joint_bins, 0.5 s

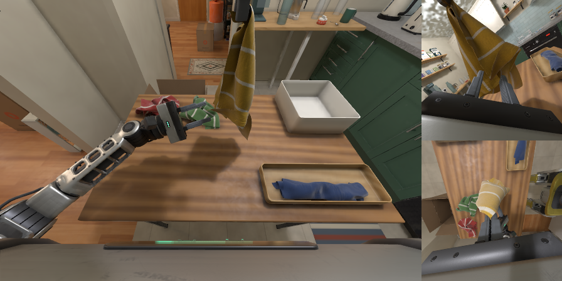R joints 132 15 -105 73 129 -100 136, 440 -53 1272, 0 0 -100, -98 -17 0, 2. L joints 17 37 -37 108 135 -33 -139, 421 19 1052, 27 -95 15, -60 -29 -75, 36. Torso joints 476. Base. Head 0 54. Camera 113 0 1339, 58 0 -81, 0 -100 0

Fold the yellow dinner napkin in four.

128 128 128 128 128 128 128 0 133 123 122 126 122 133 132 83 128 128 128 128 128 128
